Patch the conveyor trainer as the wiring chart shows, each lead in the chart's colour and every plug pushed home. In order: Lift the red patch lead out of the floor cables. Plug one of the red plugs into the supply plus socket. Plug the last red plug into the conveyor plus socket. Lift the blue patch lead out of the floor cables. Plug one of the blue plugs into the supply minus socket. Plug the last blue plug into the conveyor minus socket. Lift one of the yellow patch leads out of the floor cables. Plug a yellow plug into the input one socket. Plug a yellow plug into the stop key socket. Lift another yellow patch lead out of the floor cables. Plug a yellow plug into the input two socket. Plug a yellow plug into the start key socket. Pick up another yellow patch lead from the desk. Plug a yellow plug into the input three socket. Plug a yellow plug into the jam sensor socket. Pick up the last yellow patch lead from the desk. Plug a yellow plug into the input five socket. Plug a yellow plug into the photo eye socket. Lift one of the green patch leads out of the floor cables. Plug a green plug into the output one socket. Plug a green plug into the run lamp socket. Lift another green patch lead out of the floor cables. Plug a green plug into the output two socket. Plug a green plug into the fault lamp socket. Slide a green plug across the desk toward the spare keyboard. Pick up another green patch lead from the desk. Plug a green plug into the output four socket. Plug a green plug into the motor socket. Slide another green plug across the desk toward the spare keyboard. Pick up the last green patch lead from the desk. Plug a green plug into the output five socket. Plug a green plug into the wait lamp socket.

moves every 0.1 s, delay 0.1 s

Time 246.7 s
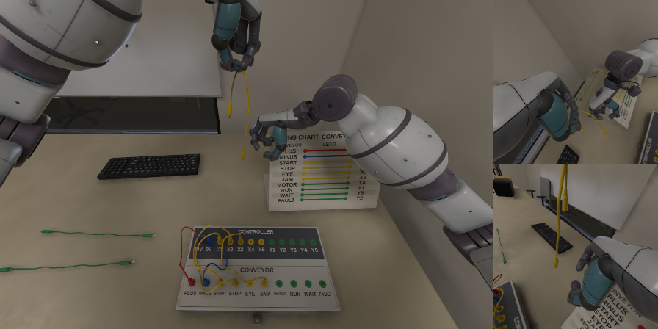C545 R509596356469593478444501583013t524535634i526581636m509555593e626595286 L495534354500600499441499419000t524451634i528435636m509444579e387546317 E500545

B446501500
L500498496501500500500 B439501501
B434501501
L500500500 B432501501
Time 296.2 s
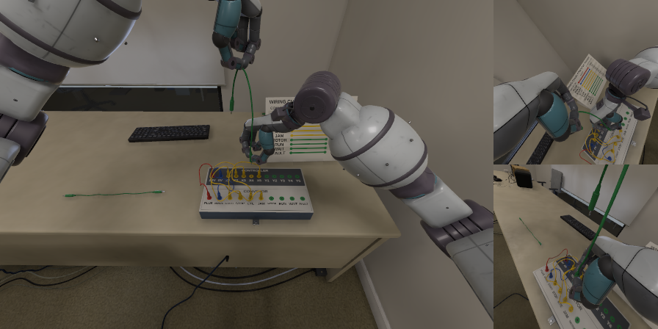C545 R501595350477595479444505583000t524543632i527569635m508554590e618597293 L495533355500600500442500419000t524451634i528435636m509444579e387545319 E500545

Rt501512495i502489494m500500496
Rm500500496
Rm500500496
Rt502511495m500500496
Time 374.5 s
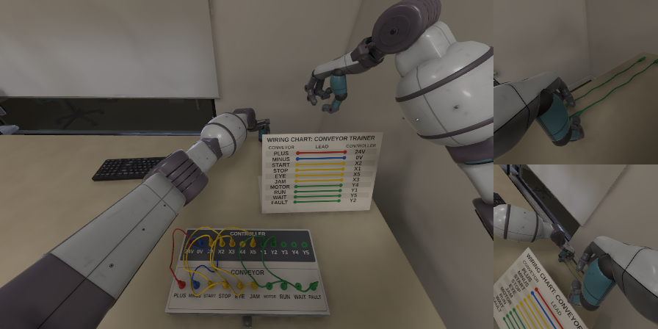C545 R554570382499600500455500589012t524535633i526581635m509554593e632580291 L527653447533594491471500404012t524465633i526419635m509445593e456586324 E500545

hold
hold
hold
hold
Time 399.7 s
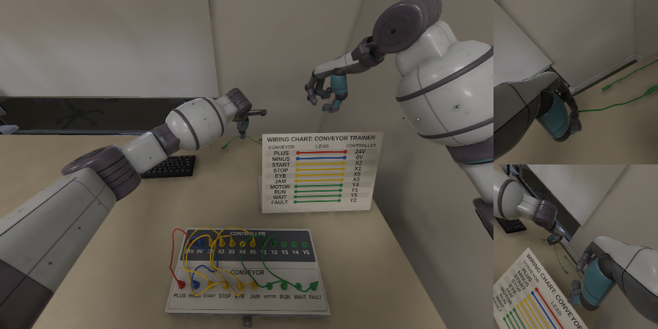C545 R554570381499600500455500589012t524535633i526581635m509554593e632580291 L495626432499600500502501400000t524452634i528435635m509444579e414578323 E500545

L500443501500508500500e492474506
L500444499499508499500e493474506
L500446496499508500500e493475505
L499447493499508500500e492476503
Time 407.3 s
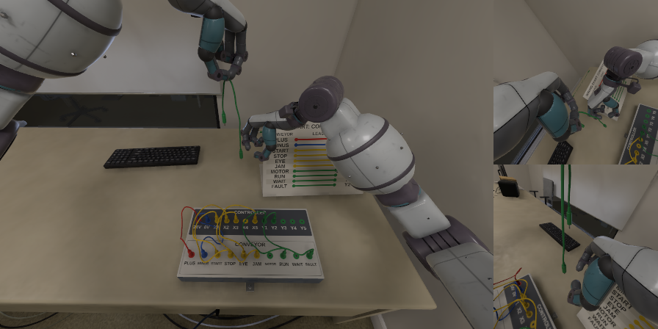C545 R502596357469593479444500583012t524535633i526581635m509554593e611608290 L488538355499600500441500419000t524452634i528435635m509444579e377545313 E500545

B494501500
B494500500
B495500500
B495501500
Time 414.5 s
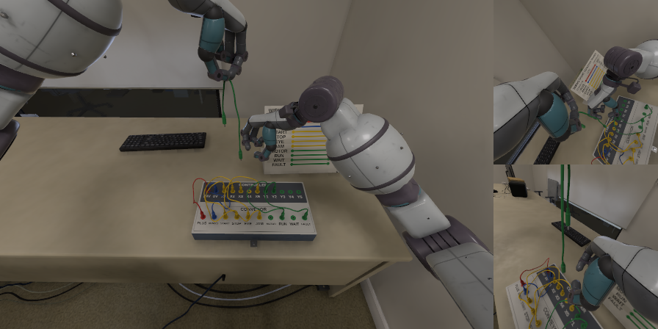C545 R502596357469593479444500583012t524535633i526581635m509554593e611608290 L488538355499600500441500419000t524452634i528435635m509444579e377545313 E500545

B498500500
hold
hold
hold
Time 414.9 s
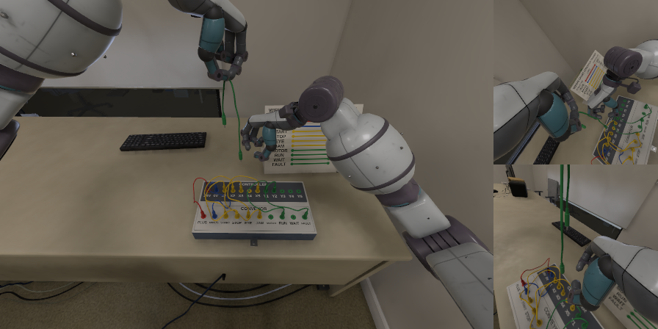C545 R502596357469593479444500583012t524535633i526581635m509554593e611608290 L488538355499600500441500419000t524452634i528435635m509444579e377545313 E500545

B498501500
B496501500
B494501500
B492501500
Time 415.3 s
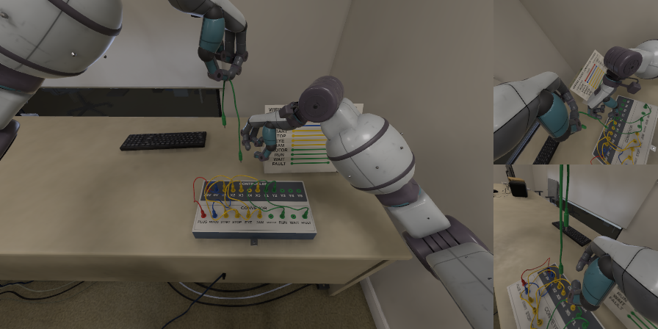C545 R502596357469593479444500583012t524535633i526581635m509554593e612608290 L488538355499600500441500419000t524452634i528435635m509444579e377545313 E500545

B491501500
B491501500
B492501500
B494501500
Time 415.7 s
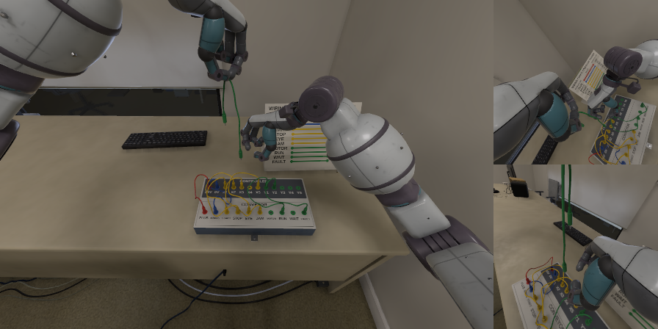C545 R502596357469593479444500583012t524535633i526581635m509554593e612608290 L488538355499600500441500419000t524452634i528435635m509444579e377545314 E500545

B496500500
hold
hold
hold
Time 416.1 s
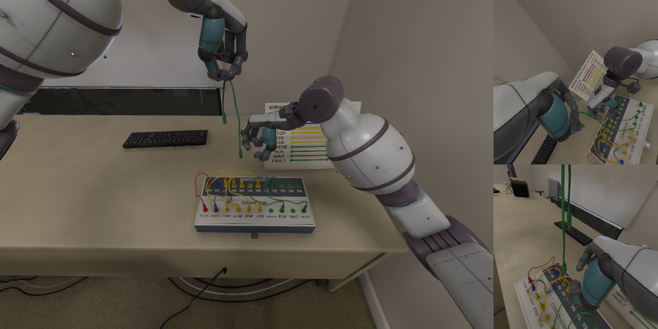C545 R502596357469593479444500583012t524535633i526581635m509554593e611608290 L488538355499600501441500419000t524452634i528435635m509444579e377545313 E500545

B499500500
B498500500
B497501500
L500499499 B497501500
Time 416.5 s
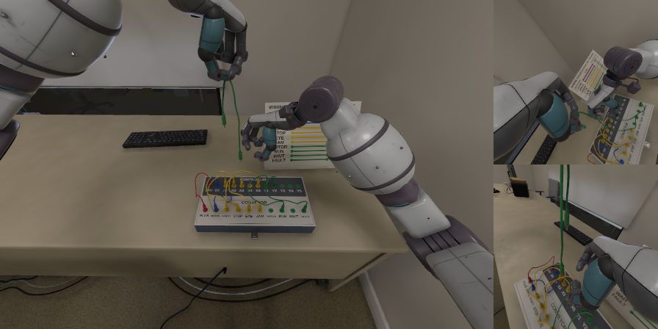C545 R502596357469593479444500583012t524535633i526581635m509554593e612608290 L488538355499600500441500419000t524452634i528435635m509444579e377545313 E500545

B497500500
B496500500
B496500500
B496501500
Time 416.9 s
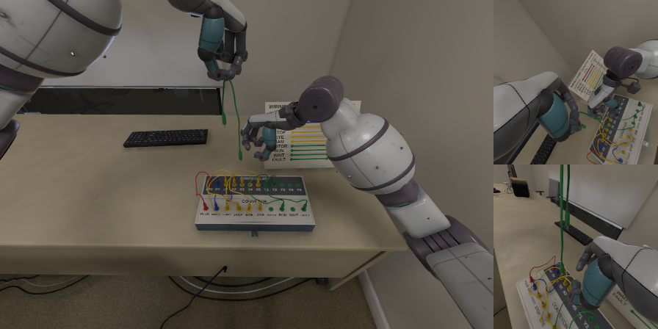C545 R502596357469593479444500583012t524535633i526581635m509554593e612608290 L488538355499600500441500419000t524452634i528435635m509444579e377545313 E500545

B495501500
B495501500
B495500500
B495500500
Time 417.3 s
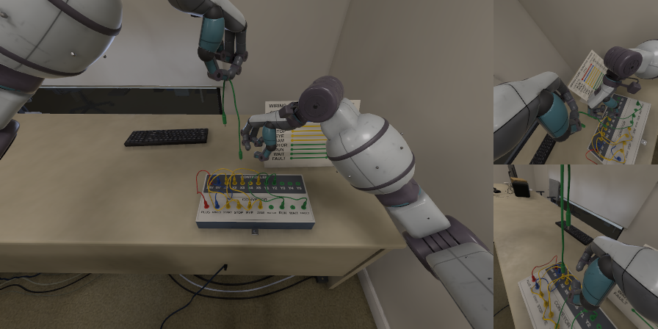C545 R502596357469593479444500583012t524535633i526581635m509554593e612608290 L488538355499600500441500419000t524452634i528435635m509444579e377545313 E500545

B494501500
B494501500
B494501500
B495501500
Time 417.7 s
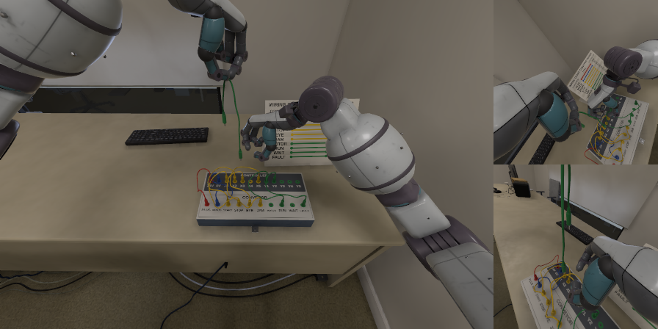C545 R502596357469593479444500583012t524535633i526581635m509554593e612608290 L488538355499600500441500419000t524452634i528435635m509444579e377545313 E500545

B495501500
B495500500
B494500500
B495500500
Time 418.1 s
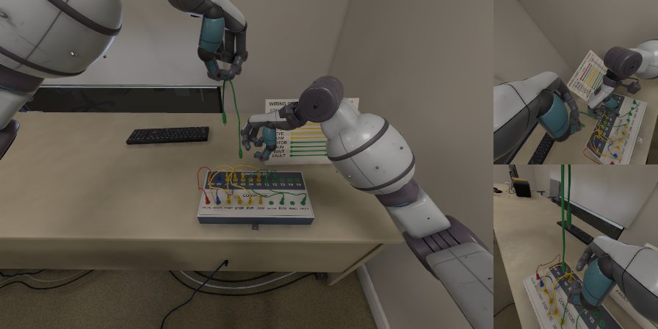C545 R502596357469593479444500583012t524535633i526581635m509554593e612608290 L488538355499600500441500419000t524452634i528435635m509444579e377545313 E500545

B495501500
B495501500
B495501500
B496500500
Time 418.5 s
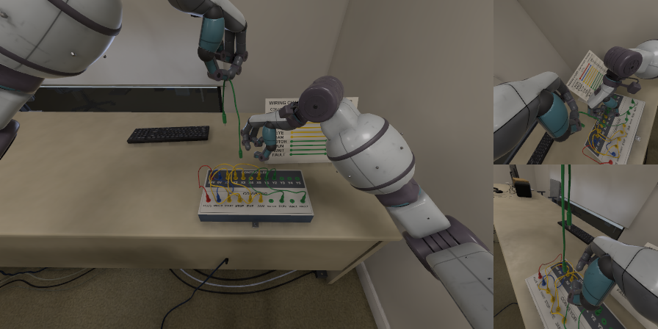C545 R502596357469593479444500583012t524535633i526581635m509554593e612608290 L488538355499600500441500419000t524452634i528435635m509444579e377545313 E500545

B497500500
B497500500
B497501500
B497501500
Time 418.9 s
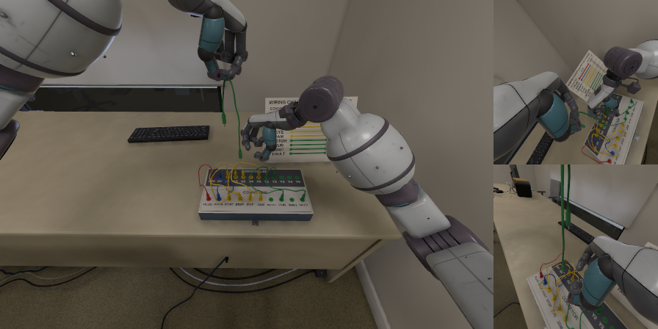C545 R502596357469593479444500583012t524535633i526581635m509554593e611608290 L488538355499600500441500419000t524452634i528435635m509444579e377545313 E500545

hold
B499500500
hold
B499500500
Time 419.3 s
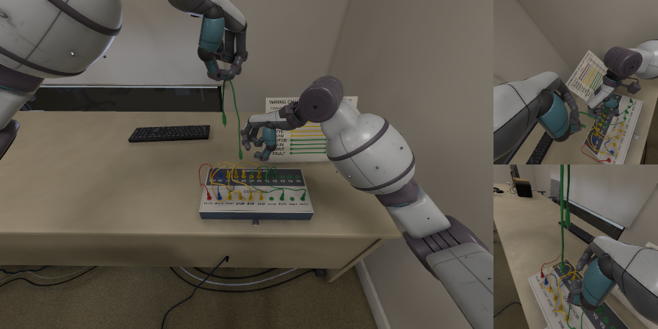C545 R502596357469593479444500583012t524535633i526581635m509554593e612608290 L488538355499600500441500419000t524452634i528435635m509444579e377545313 E500545

hold
hold
hold
hold
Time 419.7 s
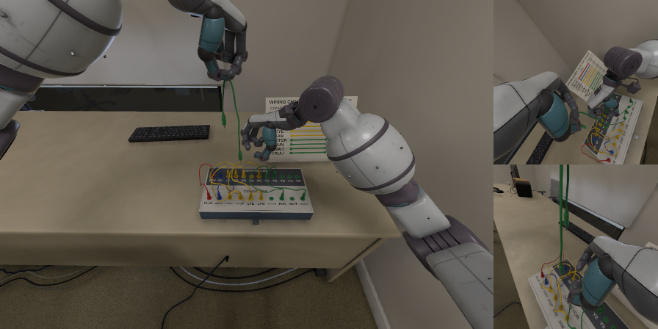C545 R502596357469593479444500583012t524535633i526581635m509554593e612608290 L488538355499600500441500419000t524452634i528435635m509444579e377545313 E500545

hold
hold
hold
hold
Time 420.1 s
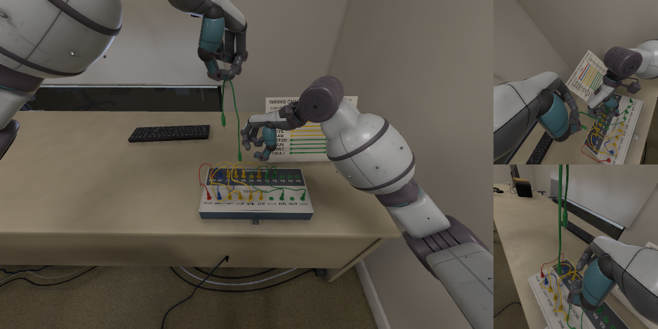C545 R502596357469593479444500583012t524535633i526581635m509554593e612608290 L488538355499600500441500419000t524452634i528435635m509444579e377545313 E500545

hold
hold
hold
hold
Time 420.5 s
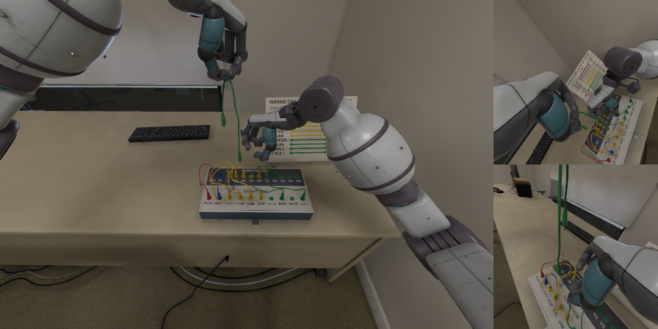C545 R502596357469593479444500583012t524535633i526581635m509554593e611608290 L488538355499600500441500419000t524452634i528435635m509444579e377545313 E500545

hold
R498500499
R496500498
R492499496501500499500
R489499494
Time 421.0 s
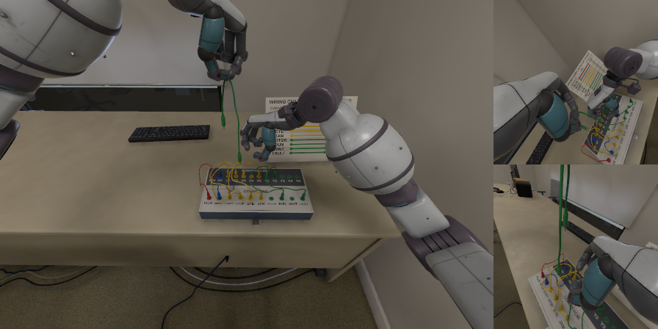C545 R501596356469593479444500583012t524535633i526581635m509554593e611608290 L488538355499600500441500419000t524452634i528435635m509444579e377545313 E500545

R486499493501500499500
R485499492501500499500
R486499492502500499500
R488500493
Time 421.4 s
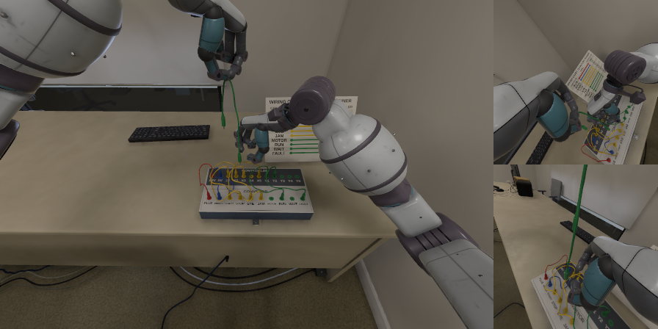C545 R495595353471594481444499583012t524535633i526581635m509554593e607609292 L488538355499600500441500419000t524452634i528435635m509444579e377545313 E500545

R491500495501500499500
R494499497
hold
hold
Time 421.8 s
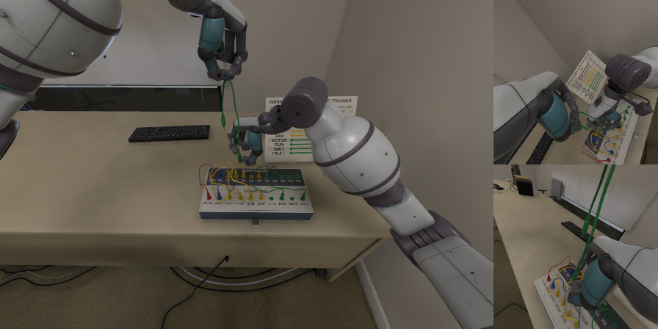C545 R492595352472594482444499583012t524535633i526581635m509554593e606609294 L488538355499600500441500419000t524452634i528435635m509444579e377545313 E500545

hold
hold
hold
R500501497t500503500i500497500
R500501495t500505500i500495500
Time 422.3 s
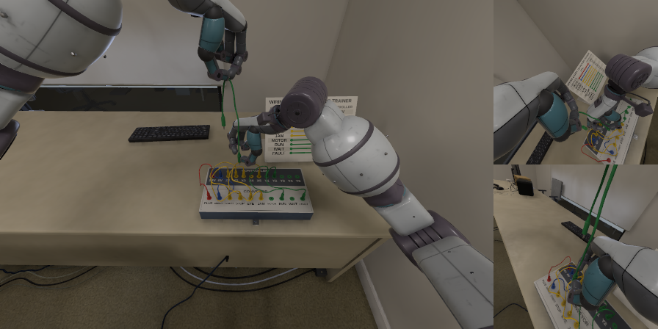C545 R492595352472594482444499583012t524535633i526581635m509554593e606609294 L488538355499600500441500419000t524452634i528435635m509444579e377545313 E500545

R500500496t500504500
Ri501495500
Rt500501500i501495500
Rt500502500i501495500
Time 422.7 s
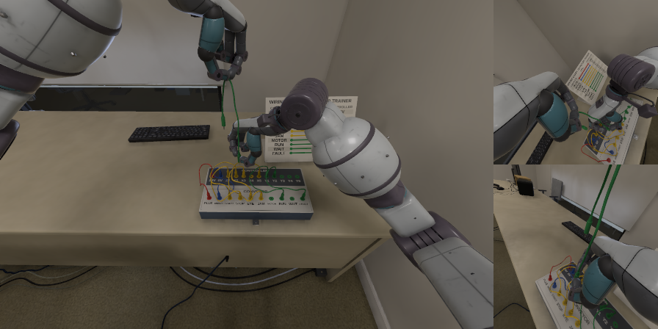C545 R492595350472594482444499583005t524539633i526576635m509554593e606609293 L488538355499600500441500419000t524452634i528435635m509444579e377545313 E500545

Rt500503500i500495500
Rt500504500i500495500
Rt500504500i500495500
Rt500502499i500498499
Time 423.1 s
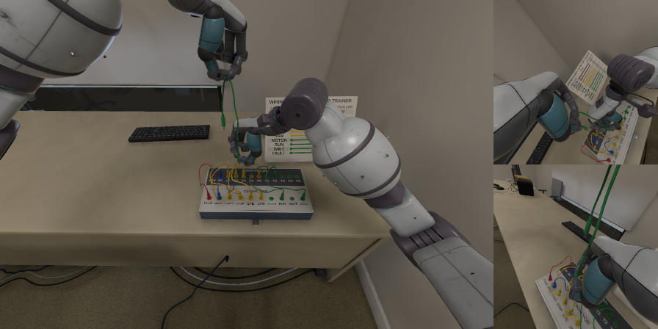C545 R492595350472594482444499583000t524542634i527570636m509554593e606609293 L488538355499600500441500419000t524452634i528435635m509444579e377545313 E500545

Rt501506496i501494496m500500497
Rt502511494i502490493m500499496
Rm500500496
Rt501512495i502489494m500500496
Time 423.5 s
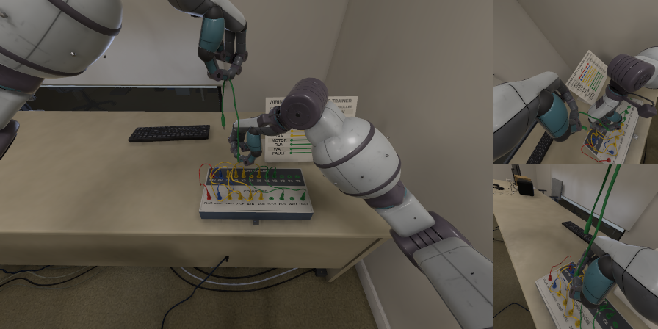C545 R492595350472594482444499583000t524543633i527569635m509554590e606609293 L488538355499600500441500419000t524452634i528435635m509444579e377545313 E500545

Rm500500496
Rm500500496
Rt502512495i502488494m500500496
R502497499 L499500500
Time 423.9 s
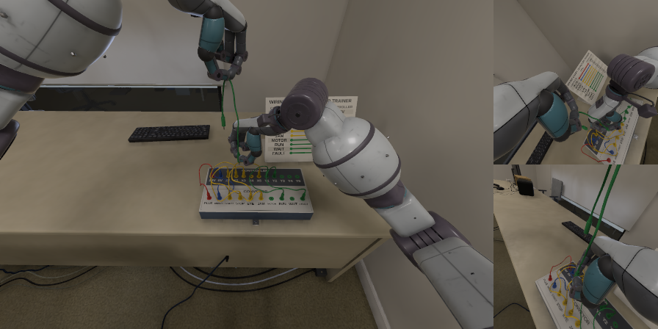C545 R492595350472594482444499583000t524544633i527569635m509554585e606609293 L488538355499600500441500419000t524452634i528435635m509444579e377545313 E500545

R505493499500499500500m500500496 L498501501499500499500
R510486498 L496503501498500497500
R515479497500498501500 L495504502497500496500
R521470497500497501500m500501498 L494507502497500495500
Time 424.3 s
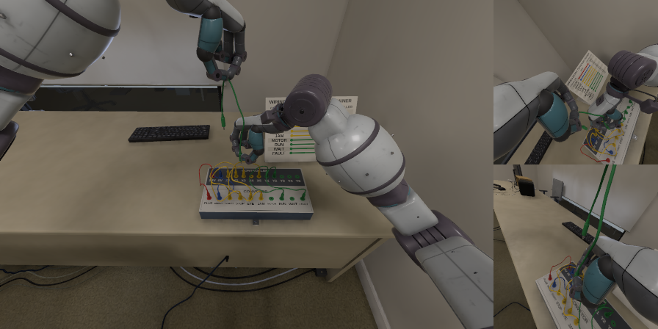C545 R495591350472594482443499582000t524544633i527569636m509554580e608607293 L487539355502600499441500419000t524452634i528435635m509444579e375547312 E500545

R526463496500496501500 L495509502496500494500
R528458496500496501500 L498512501495500493500
R527454495500495501500 L501515500494500493500
R522451496500496501500 L504519500494499492500
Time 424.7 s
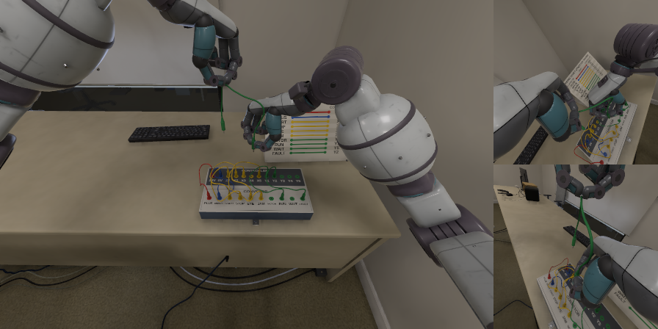C545 R505576348471594481439497579000t524544633i527569636m509555579e615598295 L486543355511599492441500420000t524452634i528435635m509444579e372553309 E500545

R515449497500497501500 L507522499494499491500
R506448498500498500500 L510523498494500491500
R499447499500498500500 L512522497495500492500
R493449500 L513520497496500494500
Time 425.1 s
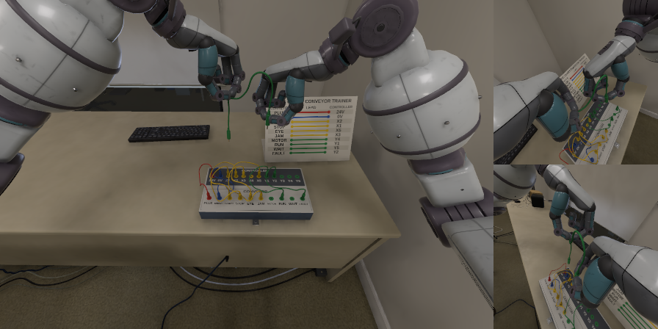C545 R510557346471594481436496577000t524544633i527569636m509555579e615589301 L489550354521597485441500419000t524452634i528435635m509444579e371561307 E500545

R490454500 L513518496496500495500
R490462500 L512515497497500496500
R491469500 L510512497498500497500
R494479500e495482509 L507508498499500497500
